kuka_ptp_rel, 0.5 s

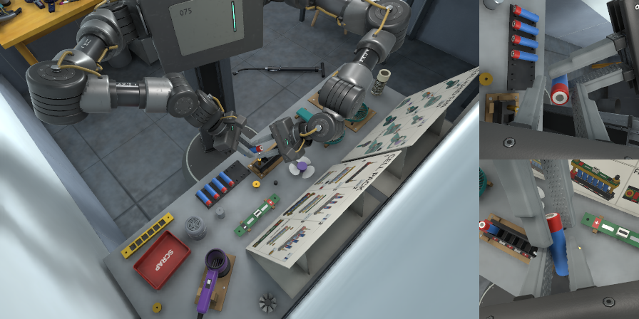R joints 108 23 -114 123 -36 -18 -56, 490 -14 192, 31 53 -79, 86 -50 0, 17. L joints 95 23 -104 87 -39 44 105, 504 9 206, -39 -69 -61, -77 -12 63, 30. Torso joints 731. Base. Camera 944 -168 924, -51 13 -85, 35 94 -6

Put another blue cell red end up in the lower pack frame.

R: PTP_REL {A1 -0.03, A2 -0.22, A3 0.01, A4 -0.06, A5 -0.07, A6 -0.10, A7 0.19}
R: GRIP(29.7)
L: PTP_REL {A1 0.02, A2 0.08, A3 0.01, A4 0.06, A5 -0.02, A6 0.01, A7 -0.01}
L: GRIP(0.0)
